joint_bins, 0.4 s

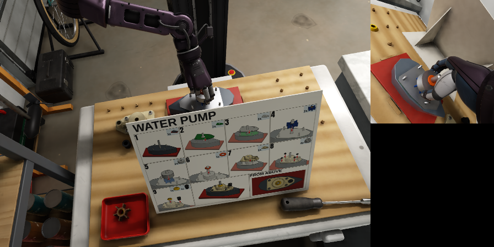R joints 106 63 -124 131 43 -60 81, 448 -200 112, 0 -2 -100, 100 5 0, 46, tips 13 10 104, 21 68 105, 6 69 105, -8 35 47, -18 35 43. Torso joints 693. Base. Camera 850 -339 737, -46 7 -88, 35 93 -11

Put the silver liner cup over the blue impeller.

125 127 128 127 124 128 132 98 128 128 128 128 128 128 128 128 128 128 128 128 128 128 128 128 128 128 128
